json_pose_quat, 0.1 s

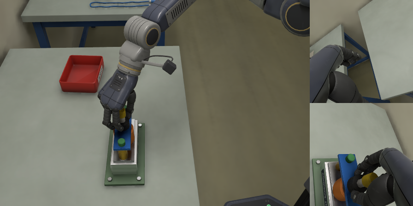R 533 -186 148, 0 -1 -100, 73 68 -1, 27, tips 15 25 124, 25 66 126, 6 68 125, -10 43 55, -22 42 50. L 412 303 276, 0 0 -100, -100 0 0, 96, tips 15 12 123, 21 -106 124, 4 -106 125, -13 -107 122, -28 -104 102. Base. Camera 540 359 760, -12 -69 -71, -98 18 -1
{"right": {"position": [0.533, -0.186, 0.148], "rotation": [0.004, 0.399, 0.917, -0.006], "gripper": 0.027, "thumb": [0.015, 0.025, 0.124], "index": [0.025, 0.066, 0.126], "middle": [0.006, 0.068, 0.125], "ring": [-0.010, 0.043, 0.055], "little": [-0.022, 0.042, 0.050]}, "left": {"position": [0.412, 0.303, 0.276], "rotation": [0.000, 0.707, -0.707, 0.001], "gripper": 0.096, "thumb": [0.015, 0.012, 0.123], "index": [0.021, -0.106, 0.124], "middle": [0.004, -0.106, 0.125], "ring": [-0.013, -0.107, 0.122], "little": [-0.028, -0.104, 0.102]}, "base": [0.000, 0.000, 0.000]}

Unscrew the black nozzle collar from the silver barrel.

{"right": {"position": [0.534, -0.187, 0.148], "rotation": [0.003, 0.259, 0.966, -0.001], "gripper": 0.012, "thumb": [0.016, 0.054, 0.115], "index": [0.021, 0.050, 0.121], "middle": [0.006, 0.056, 0.120], "ring": [-0.011, 0.043, 0.056]}, "left": {"position": [0.413, 0.302, 0.276], "rotation": [-0.001, 0.707, -0.707, 0.001]}}
